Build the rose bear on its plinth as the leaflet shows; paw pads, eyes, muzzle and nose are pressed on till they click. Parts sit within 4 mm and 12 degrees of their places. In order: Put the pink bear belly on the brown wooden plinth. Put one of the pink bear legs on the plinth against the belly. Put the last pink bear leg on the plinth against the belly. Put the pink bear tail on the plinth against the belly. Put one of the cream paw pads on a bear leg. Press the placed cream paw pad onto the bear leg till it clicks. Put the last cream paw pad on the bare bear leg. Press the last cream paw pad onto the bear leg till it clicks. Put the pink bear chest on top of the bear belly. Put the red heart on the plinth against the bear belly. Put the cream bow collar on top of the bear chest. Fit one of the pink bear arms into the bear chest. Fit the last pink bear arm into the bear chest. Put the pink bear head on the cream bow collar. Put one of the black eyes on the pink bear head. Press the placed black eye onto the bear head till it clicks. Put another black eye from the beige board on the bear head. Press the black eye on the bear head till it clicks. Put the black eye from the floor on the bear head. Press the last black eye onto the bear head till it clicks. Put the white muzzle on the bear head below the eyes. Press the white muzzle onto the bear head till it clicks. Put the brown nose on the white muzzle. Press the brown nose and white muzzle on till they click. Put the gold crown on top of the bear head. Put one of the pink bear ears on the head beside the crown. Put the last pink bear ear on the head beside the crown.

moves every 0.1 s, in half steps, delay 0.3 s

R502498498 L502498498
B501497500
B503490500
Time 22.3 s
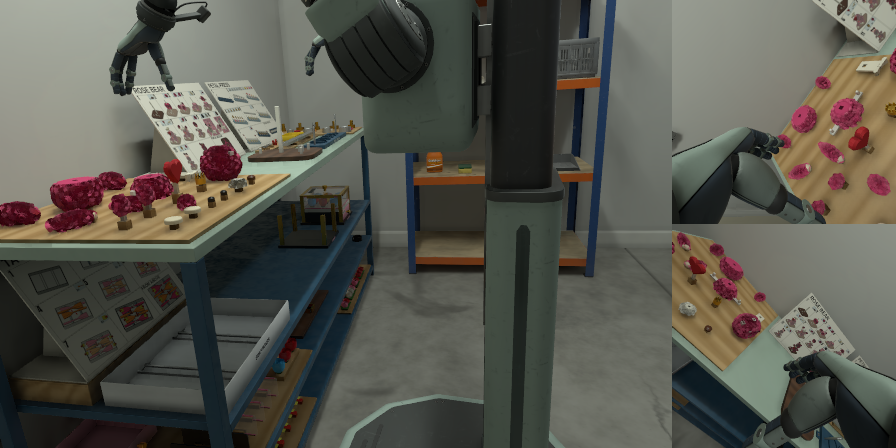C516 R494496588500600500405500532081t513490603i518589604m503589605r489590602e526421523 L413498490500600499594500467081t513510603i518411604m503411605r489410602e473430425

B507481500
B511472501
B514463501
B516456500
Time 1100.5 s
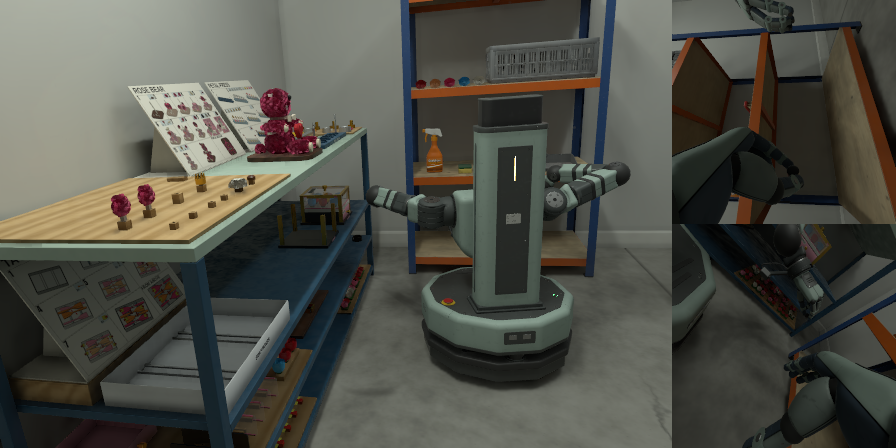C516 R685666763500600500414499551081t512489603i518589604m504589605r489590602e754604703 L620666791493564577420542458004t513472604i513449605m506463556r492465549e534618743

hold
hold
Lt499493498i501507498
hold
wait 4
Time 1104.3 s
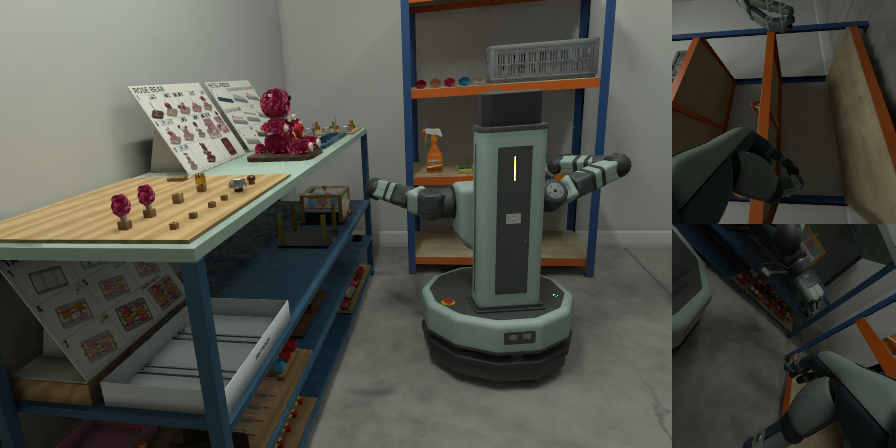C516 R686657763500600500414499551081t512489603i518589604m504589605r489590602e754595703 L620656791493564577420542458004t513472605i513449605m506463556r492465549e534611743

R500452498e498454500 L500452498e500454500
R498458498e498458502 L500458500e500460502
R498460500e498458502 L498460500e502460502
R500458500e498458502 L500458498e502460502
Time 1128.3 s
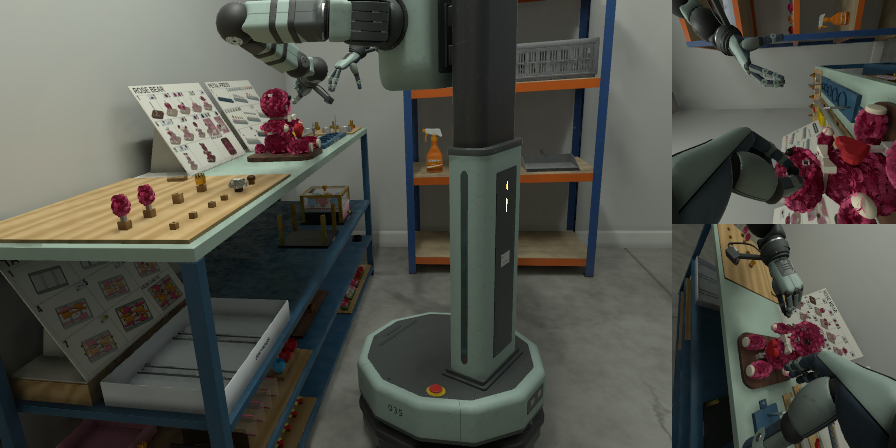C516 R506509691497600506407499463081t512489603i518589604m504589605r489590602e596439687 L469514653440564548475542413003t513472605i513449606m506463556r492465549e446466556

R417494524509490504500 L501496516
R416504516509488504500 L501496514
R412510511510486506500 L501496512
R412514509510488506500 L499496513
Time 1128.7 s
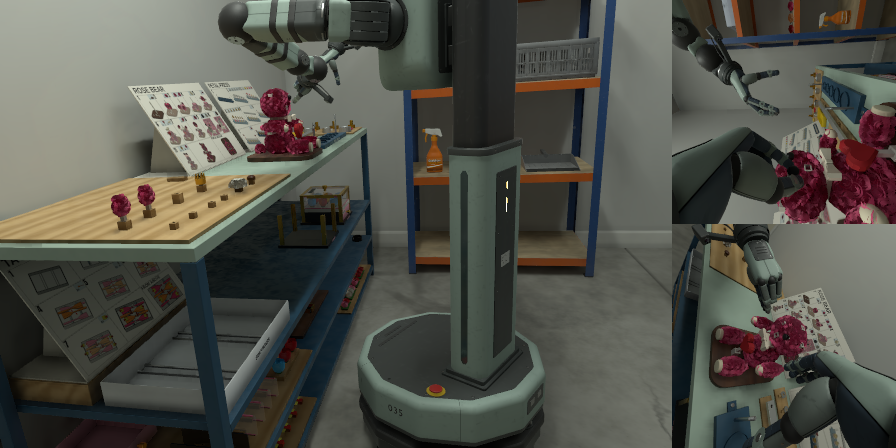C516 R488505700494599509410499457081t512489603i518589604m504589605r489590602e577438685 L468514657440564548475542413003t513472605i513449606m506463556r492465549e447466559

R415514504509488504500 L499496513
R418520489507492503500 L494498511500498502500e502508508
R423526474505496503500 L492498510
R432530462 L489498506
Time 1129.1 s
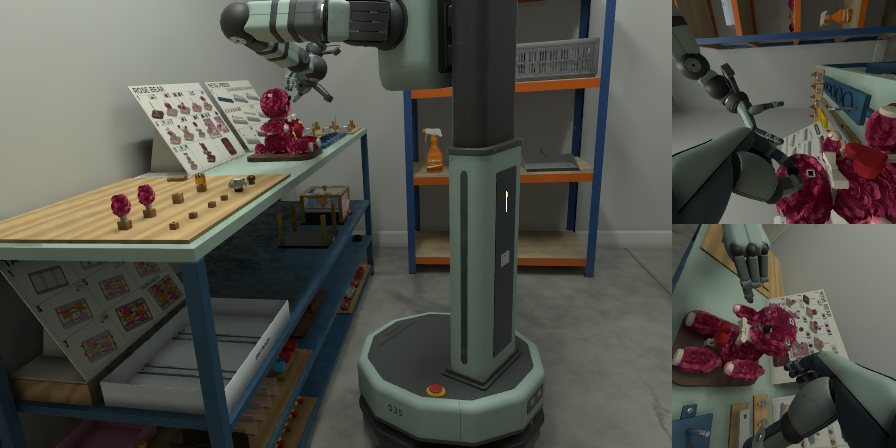C516 R468507703490598515414499448081t512489603i518589604m504589605r489590602e556445680 L468513661440564548475542413003t513472605i513449606m506463556r492465549e447465562

R441526454 L489496505
R458518450 L490498502
R475508452 L492498502
R488500462 L494496501
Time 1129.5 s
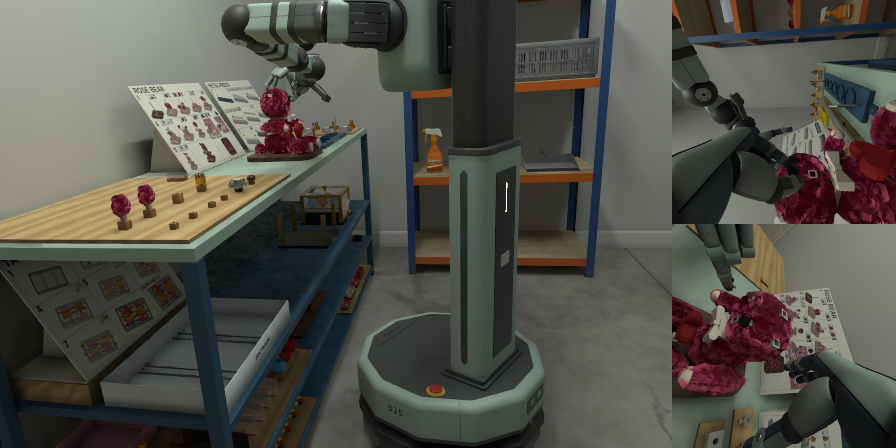C516 R450513699488598517417500444081t512489603i518589604m504589605r489590602e538458670 L466513663439563547476542413003t513472605i513449606m506463556r492465549e448466563

R496500470 L496498501
R501498477
R502498483 L500500500
hold
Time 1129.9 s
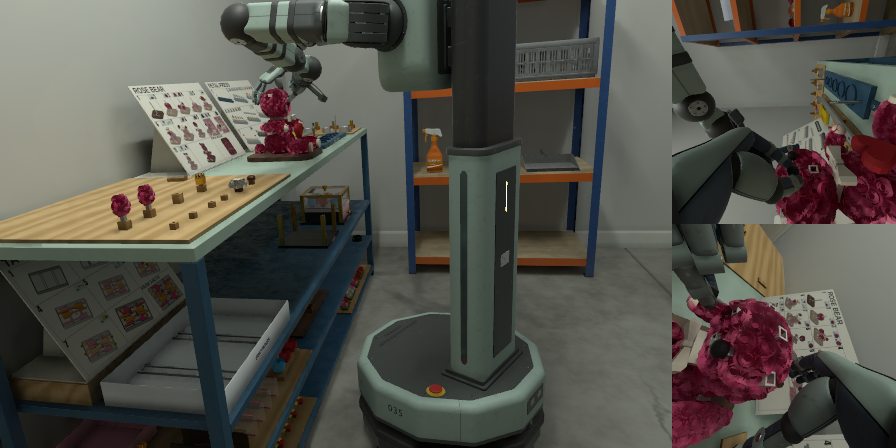C516 R443516689488598518417500444081t512489603i518589604m504589605r489590602e532461664 L463513664439563547476542413003t513472605i513449606m506463556r492465549e447466562

hold
hold
hold
hold
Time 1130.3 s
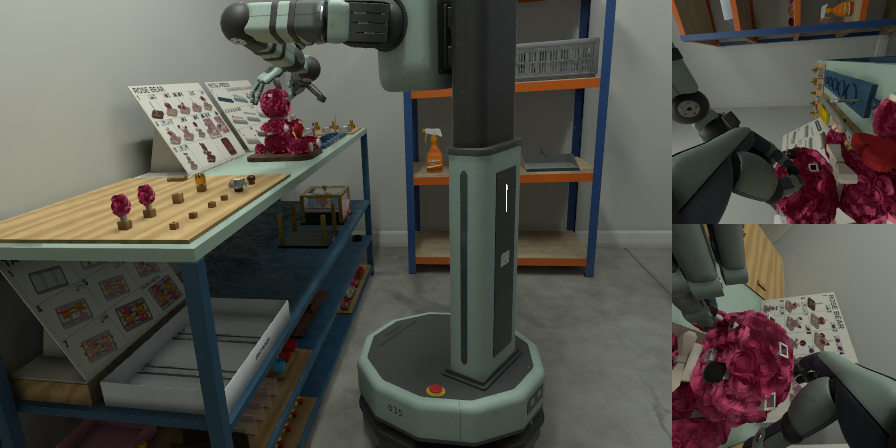C516 R442516686488598518417500444081t512489603i518589604m504589605r489590602e533459664 L463513664439563547476542413003t513472605i513449606m506463556r492465549e447466562

R508498498 L504498499
R510500500
L504498499
R506498499 L504498499
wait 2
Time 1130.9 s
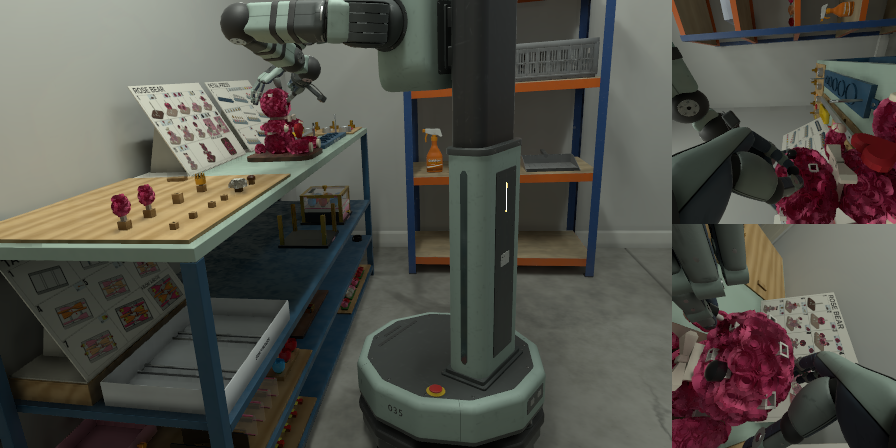C516 R442516686488598518417500444081t512489603i518589604m504589605r489590602e533458664 L463513664439563547476542413003t513472605i513449606m506463556r492465549e447466562

hold
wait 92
L498498500500504500500
L494498501500508502500
L492498502500508502500
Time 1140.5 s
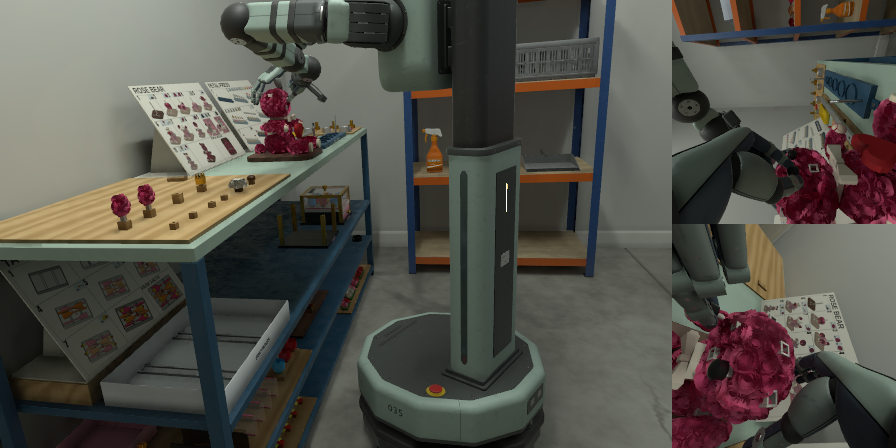C516 R443516686488598518417500444081t512489603i518589604m504589605r489590602e533458665 L463513664439563547476542413003t513472605i513449606m506463556r492465549e447466562

L494498501
L498498500500502500500
hold
hold
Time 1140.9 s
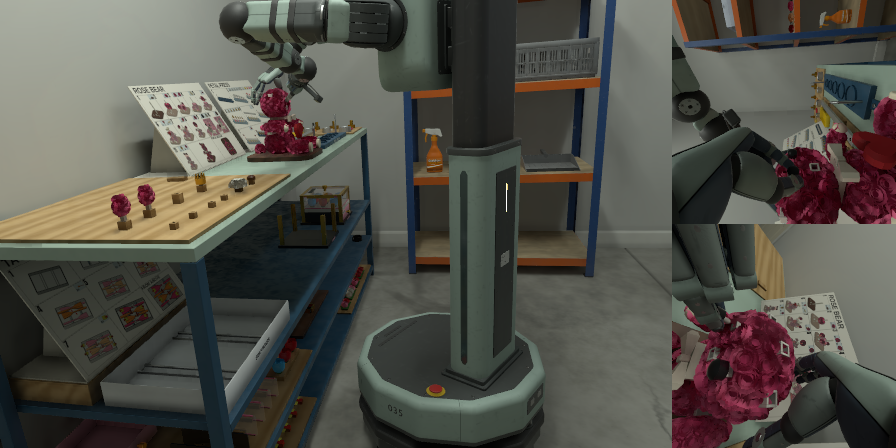C516 R442516686488598518417500444081t512489603i518589604m504589605r489590602e533458665 L462513664441563550471542414003t513472605i513449606m506463556r492465549e447465561

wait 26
L500498500
L500498502
L498498502
L498498500
L498498500
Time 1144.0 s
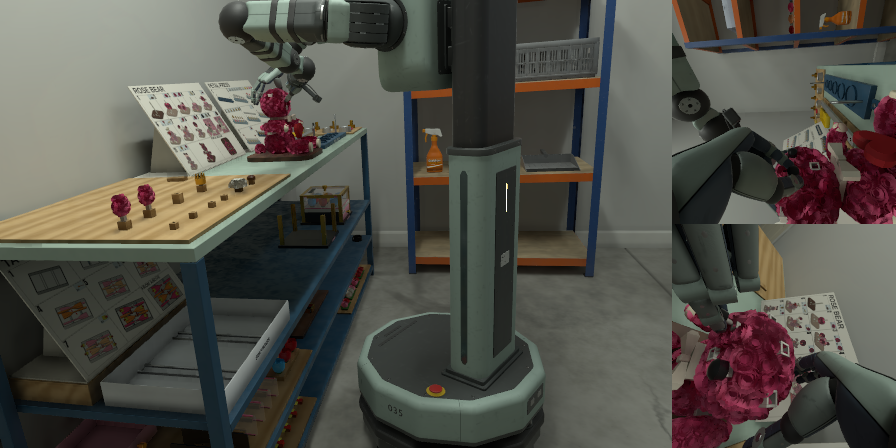C516 R443516686488598518417500444081t512489603i518589604m504589605r489590602e533458665 L461513665441563551471542414003t513472605i513449606m506463556r492465549e447465560

L498498500
L498500500
hold
L500498500
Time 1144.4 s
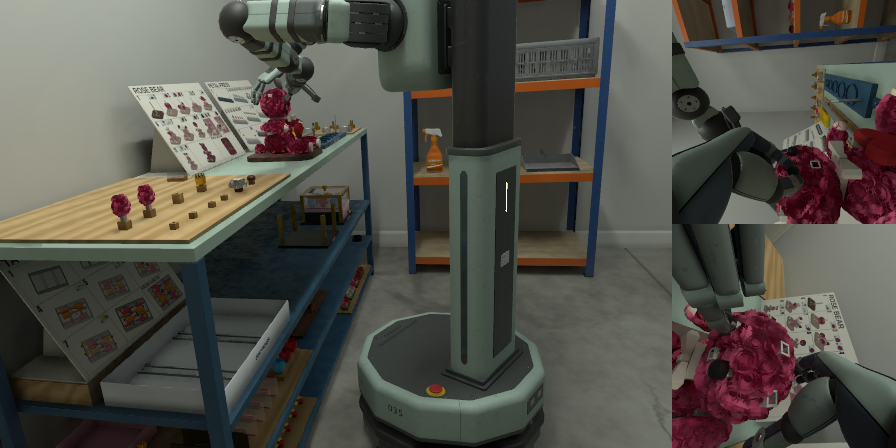C516 R442516686488598518417500444081t512489603i518589604m504589605r489590602e533458665 L460513665441563551471542414003t513472605i513449606m506463556r492465549e447465560

L500498500
hold
hold
hold
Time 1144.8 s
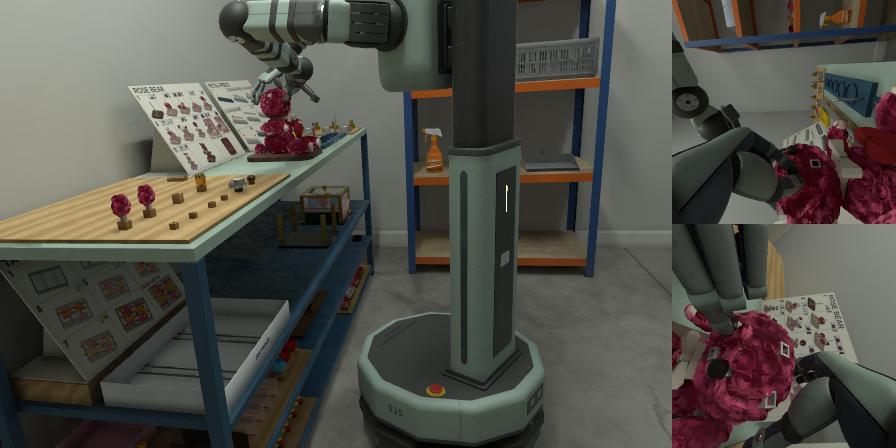C516 R443515686488598518417500444081t512489603i518589604m504589605r489590602e533458665 L460513665441563551471542414003t513472605i513449606m506463556r492465549e447465560

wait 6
Lt499495499i501507498
Li501506498
Lm500500501r500501501
hold
hold
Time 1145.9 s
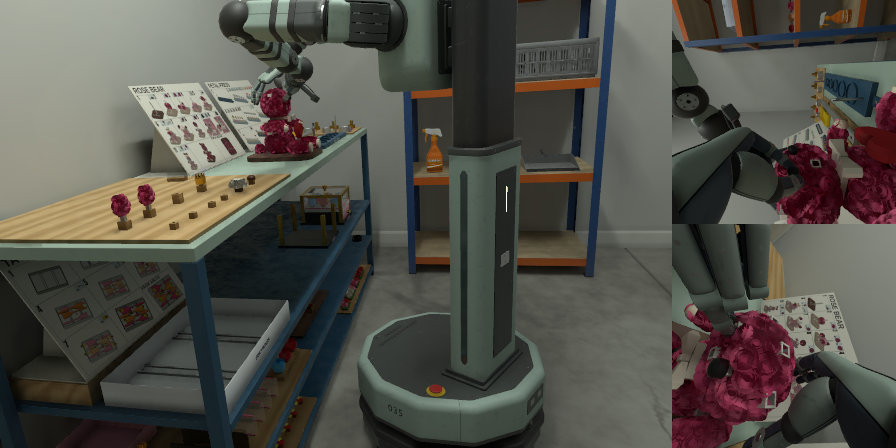C516 R443516686488598518417500444081t512489603i518589604m504589605r489590602e533458664 L460513665441563551471542414003t513472605i513449606m506463556r492465549e447465560

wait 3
Lt499494498i501506498
Lt499493498i501507498
Lm500500499r500499499
Lt499495499i501505499r500499500
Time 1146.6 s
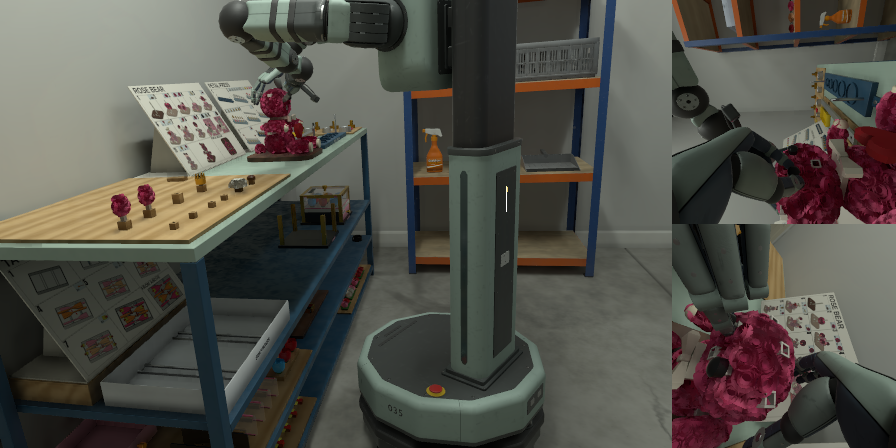C516 R443516686488598518417500444081t512489603i518589604m504589605r489590602e533458664 L460513665441563551471542414004t513473605i513449606m506463557r492466550e447465560

Li501506498
Li501505498m499500501r500500501
hold
hold
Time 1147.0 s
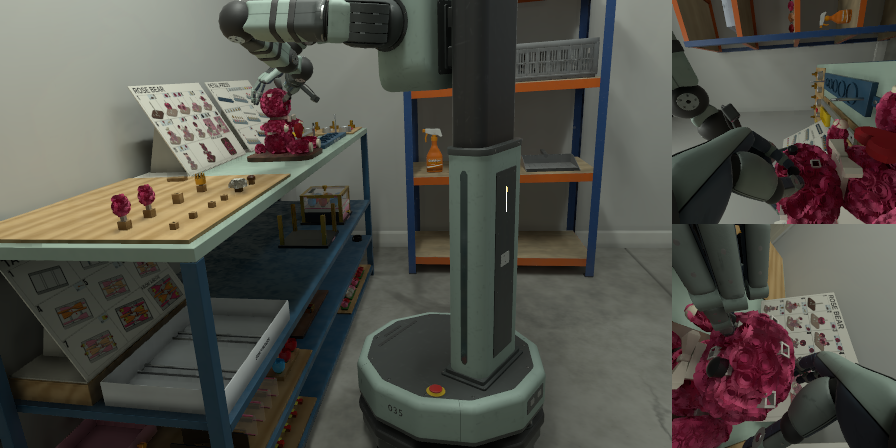C516 R443516686488598518417500444081t512489603i518589604m504589605r489590602e533458664 L460513665441563551471542414004t513473605i513449606m506463556r492465550e447465560

hold
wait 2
Lt499494498i500506498
Lt500493498
Li501507498m500500499r500500499
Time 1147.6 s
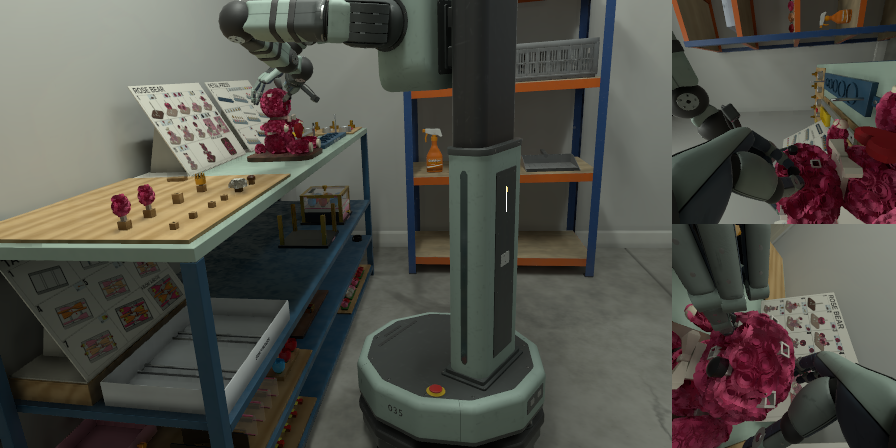C516 R443516686488598518417500444081t512489603i518589604m504589605r489590602e533458664 L460513665441563551471542414004t513473605i514449605m505463557r492465551e447465560

Li501506499
Lt499493498
Lt499494499i501505499
Lm500500501
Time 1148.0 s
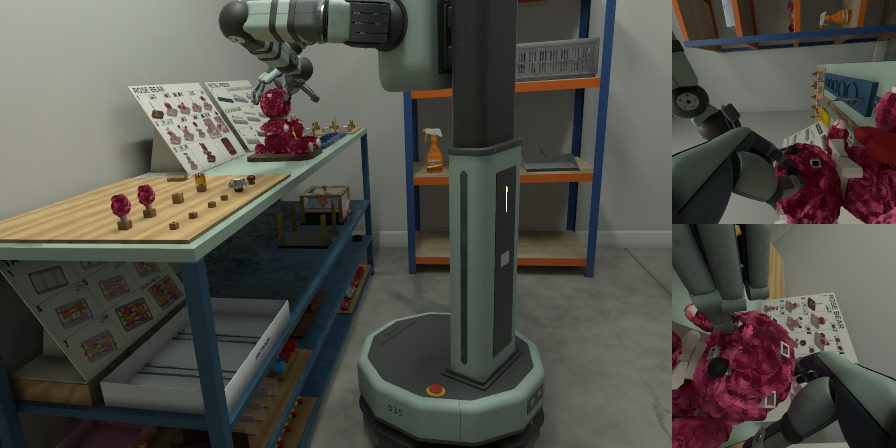C516 R443516686488598518417500444081t512489603i518589604m504589605r489590602e533458664 L460513665441563551471542414004t513473605i513450605m505463557r492465550e447465560

Lt499497499i500503499m500500501
Lt500500499i499500500m500500499
Lt500501500m500500499
Lt500501500i500499500
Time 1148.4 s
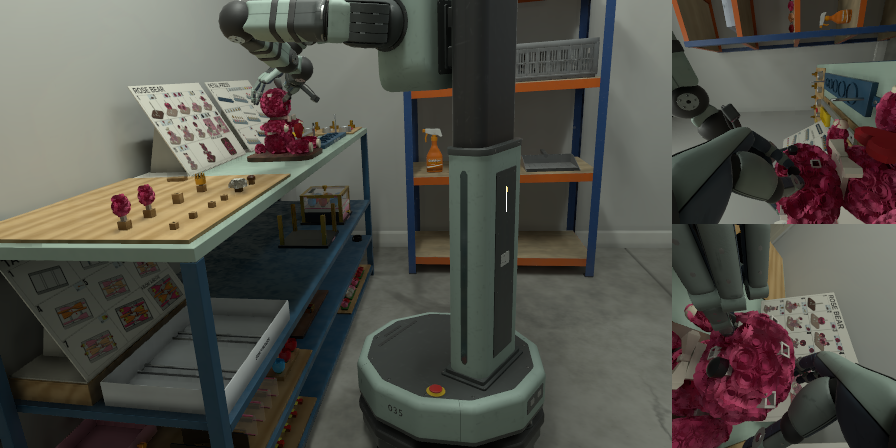C516 R443516686488598518417500444081t512489603i518589604m504589605r489590602e533458664 L460513665441563551471542414004t513472605i513449606m505463557r492465550e447465560

Lt500501500i500499500
Lt500501500i500498500
Lt500505500i500494500m500500501
Lt499507499i499492499m500500502r500501503
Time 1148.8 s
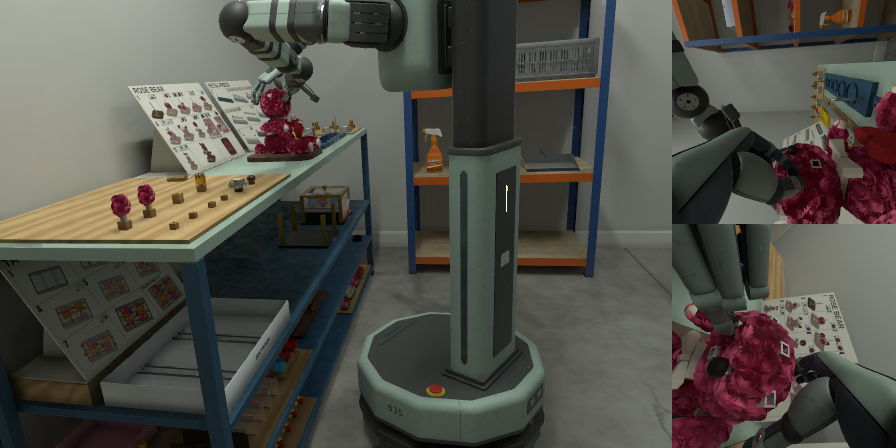C516 R443516686488598518417500444081t512489603i518589604m504589605r489590602e533458664 L460513665441563551471542414006t513474605i513448606m505463556r492465550e447465560

Lt499507499i500492499m500499503r500501504
Lm500499503r500501504
Lt499500500i499500500m500500502r500500503
Li500502500m500500502r500500502
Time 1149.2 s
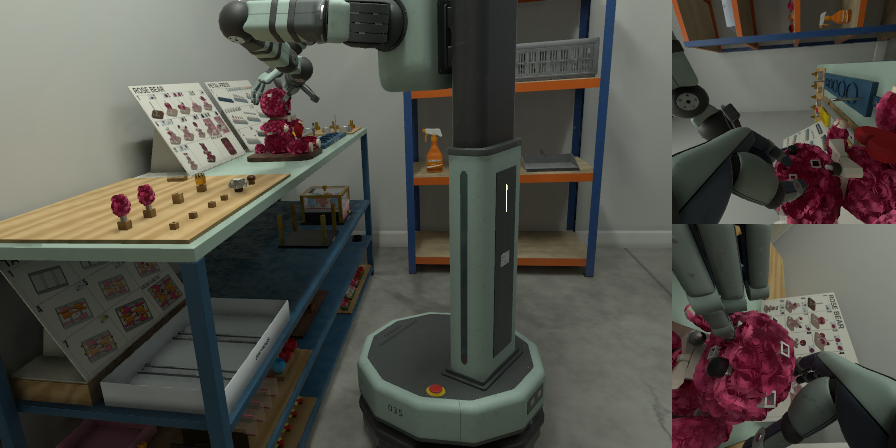C516 R443516686488598518417500444081t512489603i518589604m504589605r489590602e533458664 L460513665441563551471542414013t513479604i513443605m505463557r492466551e447465560

Li500503500
Lt500498500i500503500m500500502
hold
Li500501500
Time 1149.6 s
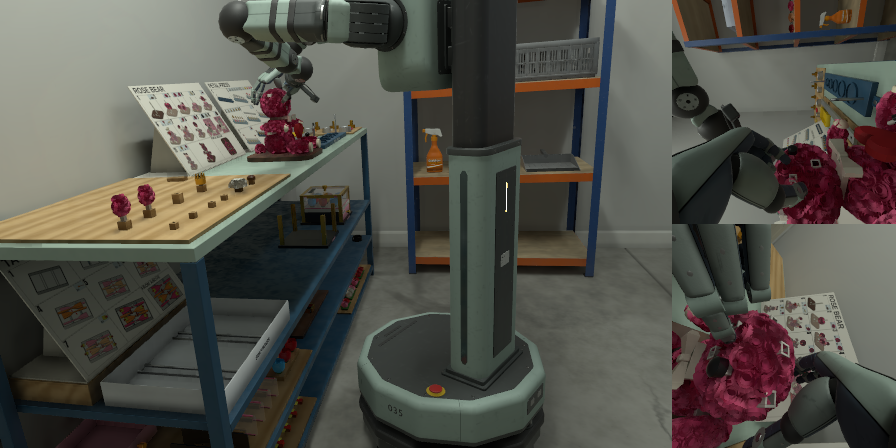C516 R443516686488598518417500444081t512489603i518589604m504589605r489590602e533458665 L460513665441563551471542414016t512480604i513440605m505463560r492466555e447465560

hold
Lm500501501
hold
hold
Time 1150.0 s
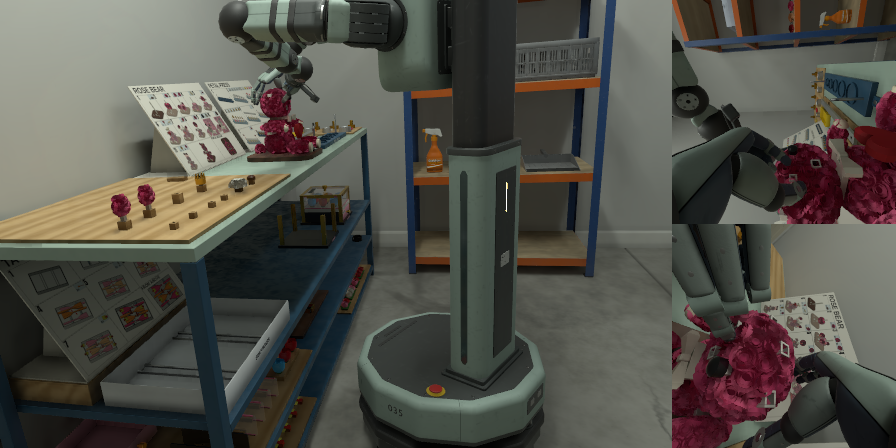C516 R443516686488598518417500444081t512489603i518589604m504589605r489590602e533458665 L460513665441563551471542414014t512479604i513442605m505463561r492466555e447465560

hold
hold
hold
hold
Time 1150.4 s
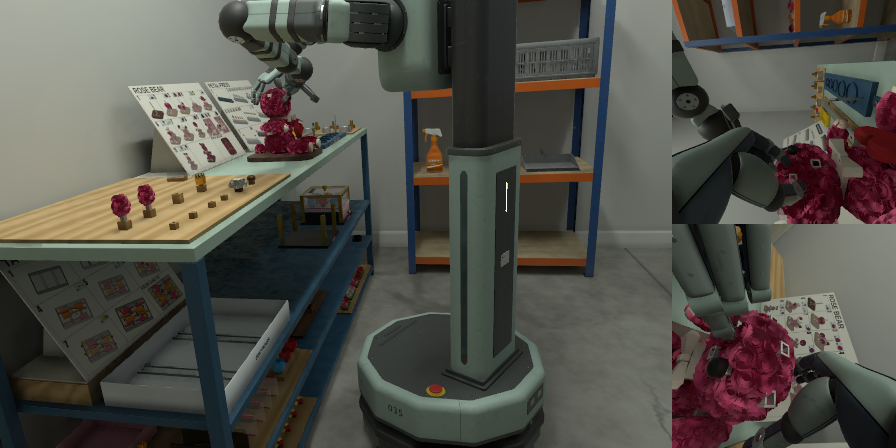C516 R442516686488598518417500444081t512489603i518589604m504589605r489590602e533458665 L460513665441563551471542414013t512479604i513442605m505464562r492466555e447465560

hold
hold
hold
hold
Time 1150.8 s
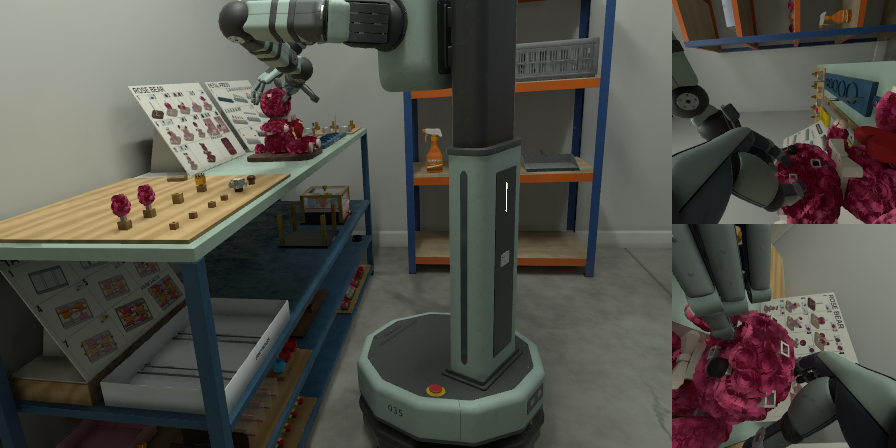C516 R442516686488598518417500444081t512489603i518589604m504589605r489590602e533458665 L460513665441563551471542414013t512479604i513442605m505464562r492466555e447465560

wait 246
R508498510 L515496495
R511498524 L528496490
R516498535e485538489 L532494487502502498500
R524494544e488538492 L529494483501506494500e495506489
R541486548e514504519 L518494480502510483500
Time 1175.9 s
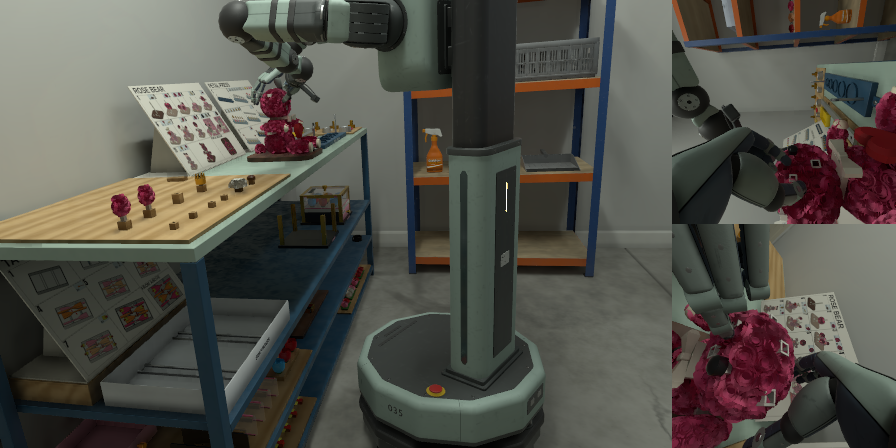C516 R443515687488598518417500444081t512489603i518589604m504589605r489590602e533459665 L461513665441563551471542414013t512479604i513442605m505464562r492466555e447465560

R558476549e542468544 L511496477503514475500
R575468541e568442559 L509496477504516472500
R584468529500498502500e585436559 L508494480504518471500
R588472511503494505500e598444556 L508494480504518471500
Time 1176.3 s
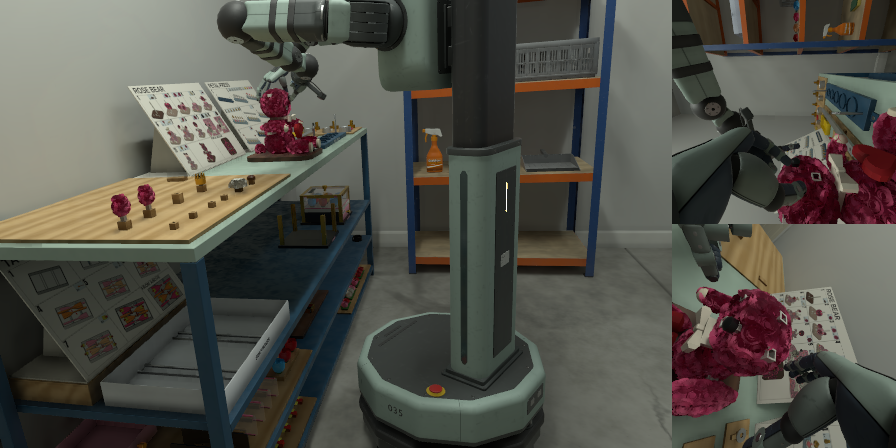C516 R447514697488598517417500444081t512489603i518589604m504589605r489590602e534462666 L466512662448566554470545416013t512479604i513442605m505464562r492466555e446465557

R590480499506494509500 L506496480504516472500
R592484488508492510500 L506496480504516471500
R592486482508490510500 L505496478504516471500
R583496478509488512500 L504498479504518471500
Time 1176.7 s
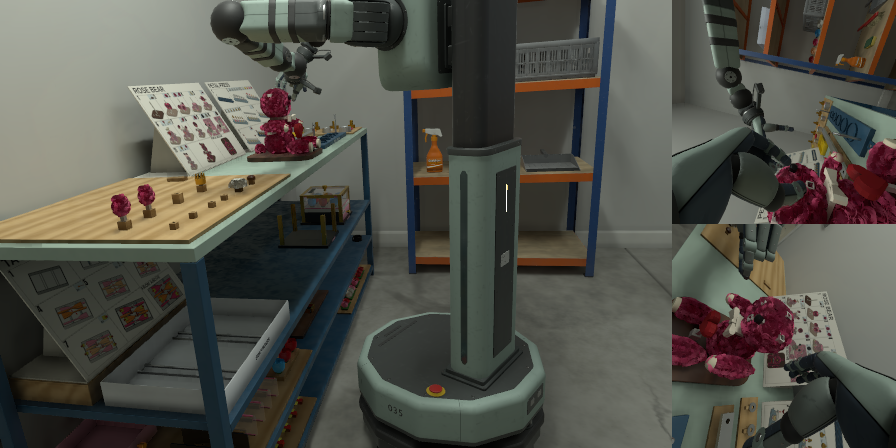C516 R464508704485597519418499443081t512489603i518589604m504589605r489590602e553448680 L468511657471573561471554421013t512479604i513442605m505464562r492466555e445467546

R570508474509486514500 L500502480504518471500
R552522466512486516500 L496504480504516471500
R536532457514484519500 L494506481504516471500
R527542453515482521500e546536514 L491508479504518471500
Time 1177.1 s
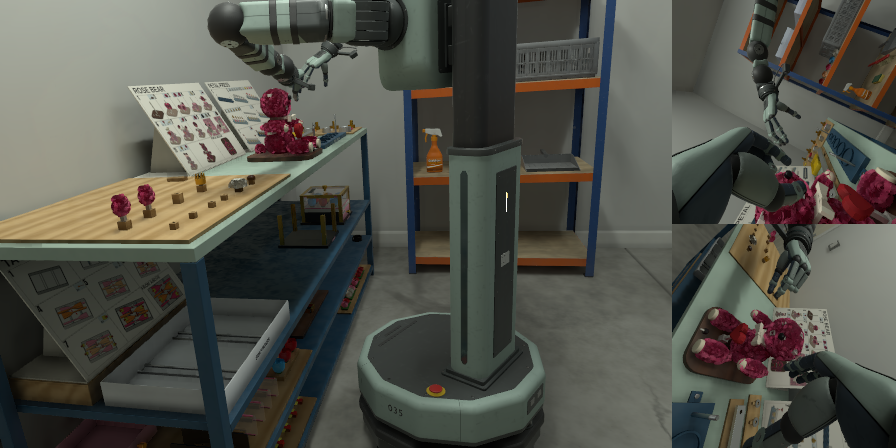C516 R483505702475594524422495437081t512489603i518589604m504589605r489590602e578441687 L470510653496575566474563427013t512479604i513442605m505464562r492466555e445469539

R522546452515482523500 L493508479504518471500
R520546453515482523500 L494506481504516471500
R520546453517482523500 L496506480504516471500
R520546453517484523500 L496508480504518471500
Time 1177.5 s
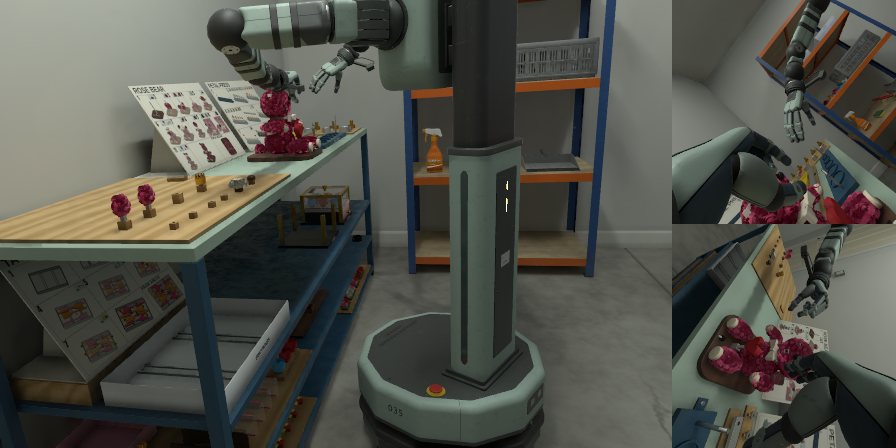C516 R491512693458586530432492428081t512489603i518589604m504589605r489590602e593446690 L470512649521571567480570432013t512479604i513442605m505464562r492466555e445473535

R520546453515484523500 L494510481504518471500
R519548455515482523500 L494510481504516471500
R515550458517482523500 L494510483504516471500
R508552461517482523500 L495512489504518471500
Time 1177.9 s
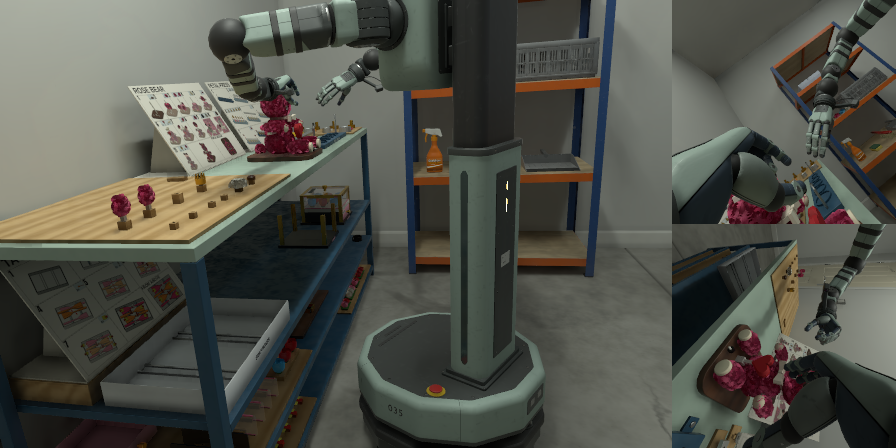C516 R495522683440573533443490418081t512489603i518589604m504589605r489590602e599454692 L469513644545562564488576436013t512479604i513442605m505464562r492466555e445478534

R502554465515482523500 L498514492504518471500
R496550470513484522500e428512506 L499514496503514475500
R495544477512488516500e379478498 L500512500504510479500
R492536483511488514500e366484486 L500510500504510481500
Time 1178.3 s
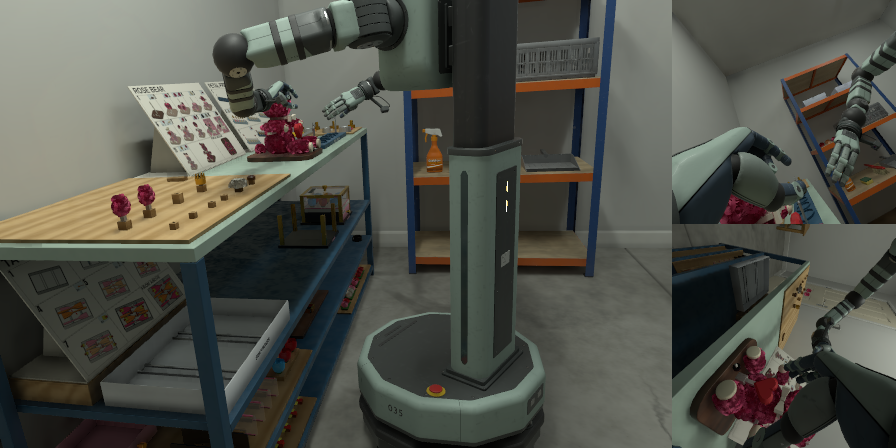C516 R497533674424556532457492410081t512489603i518589604m504589605r489590602e600464694 L468515641566547559497579439013t512479604i513442605m505464562r492466555e446486537

R492532483512490516500e372508477 L500512500502510483500
R494532483512490516500e378526467 L502510502502510483500
R495528485509492512500e400536465 L504508501501508485500
R495520485506494509500e428534469 L502506502502506489500
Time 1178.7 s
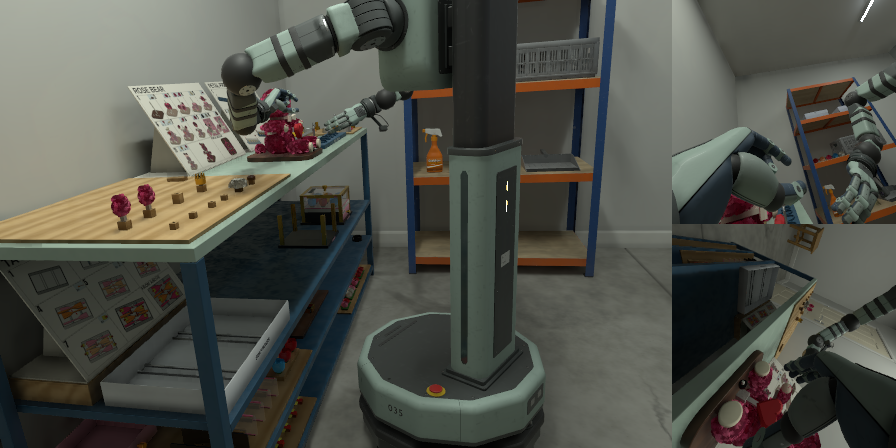C516 R496543669414543527468495405081t512489603i518589604m504589605r489590602e578464693 L468518640579533552506581441013t512479604i513442605m505464562r492466555e448496542

R497512488504496507500e450526476 L502502502502504491500
R498508492503496505500e468522483 L502504502501504494500e508510508
R501504494501498504500e483512489
R502500498500500502500
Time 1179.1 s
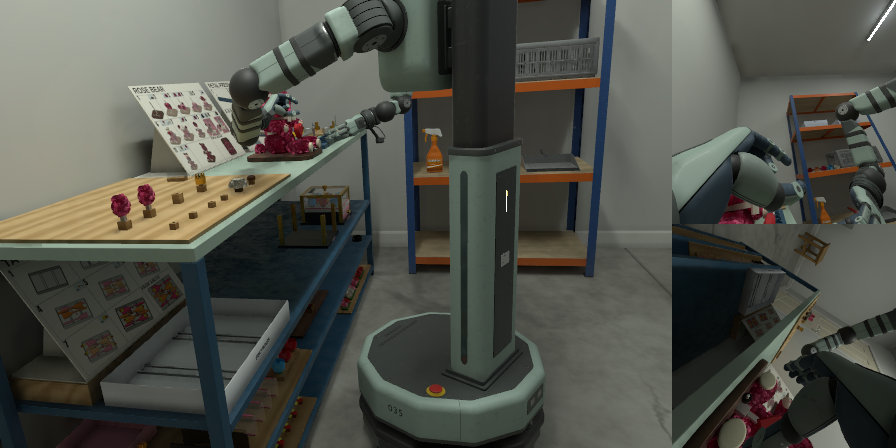C516 R494549665409534524474499403081t512489603i518589604m504589605r489590602e556470686 L468520641585523548511581442013t512479604i513442605m505464562r492466555e451503546

R502500500
hold
hold
hold
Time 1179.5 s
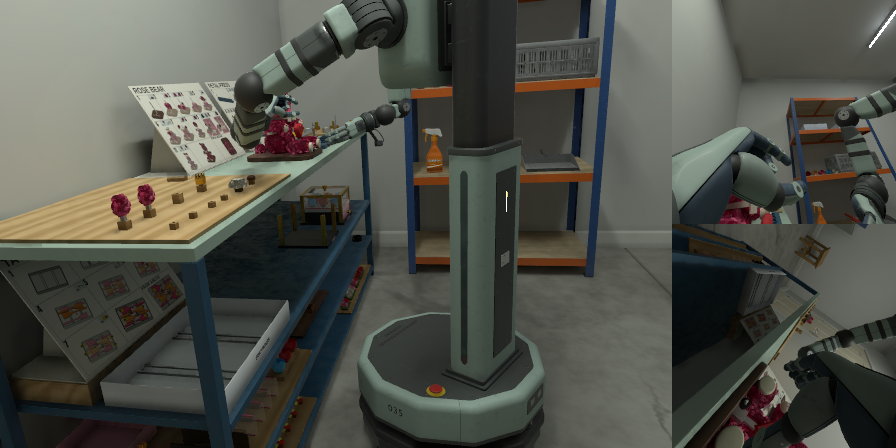C516 R494550664408531523476500403081t512489603i518589604m504589605r489590602e552473683 L468520641586521546512580442013t512479604i513442605m505464562r492466555e453505547

hold
R498498500
hold
hold
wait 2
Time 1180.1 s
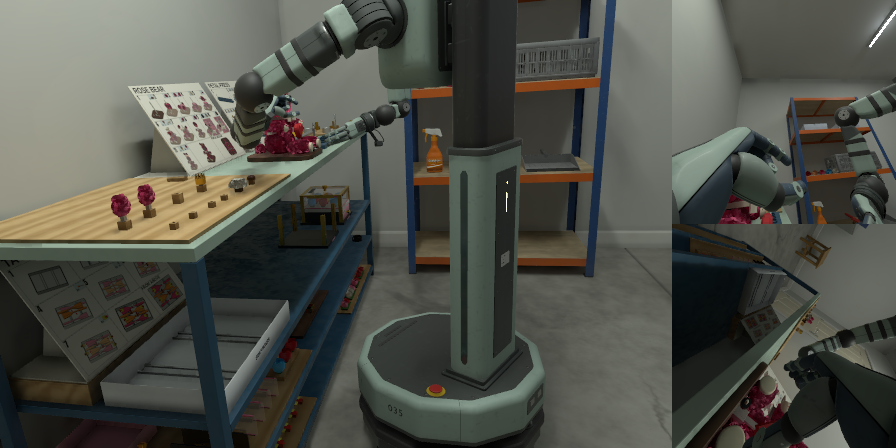C516 R493550664408531523476500403081t512489603i518589604m504589605r489590602e552473683 L468520641586521546512580442013t512479604i513442605m505464562r492466555e453505547

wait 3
Ri499500500m500490501r500496501
Ri497500500m500467493r500477499
Ri496500500m501452473r501449482
Ri496500500m501459460r502449460
Rm502479465r504468456
Rr502491470
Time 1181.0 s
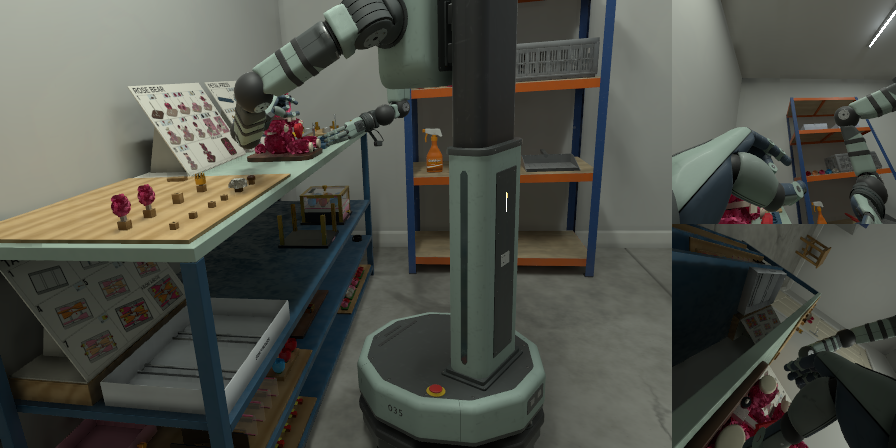C516 R493550664408531523476500403081t512489603i517589604m504577605r489584603e552473683 L468520641586521546512580442013t512479604i513442605m505464562r492466555e453505547

hold
Rr500501496
Rm500500499
hold
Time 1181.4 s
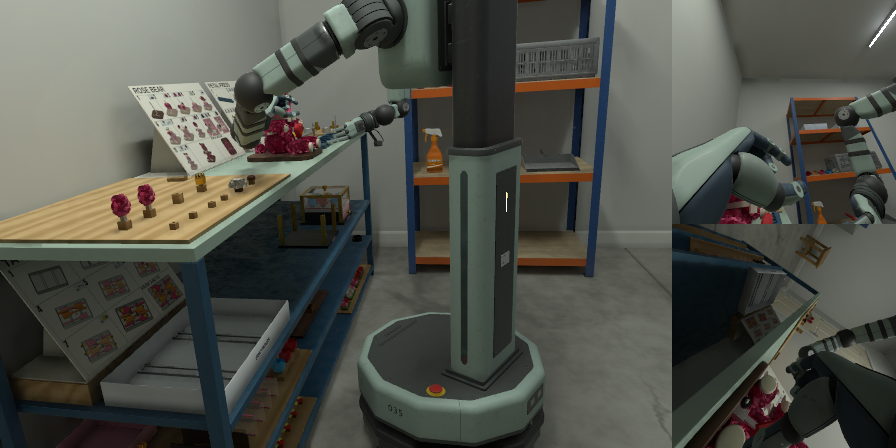C516 R493550664408531523476500403061t512489603i513589604m505537564r492533560e552473683 L468520641586521546512580442013t512479604i513442605m505464562r492466555e453505547

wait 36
R500500498t501508502i500493502
R498502498t501512502i500489502e507504505
R496502501t500514501i500487501e512504508
R492500502t500513500i500488500e511504506
R490502502t500510500i500490500e507506505
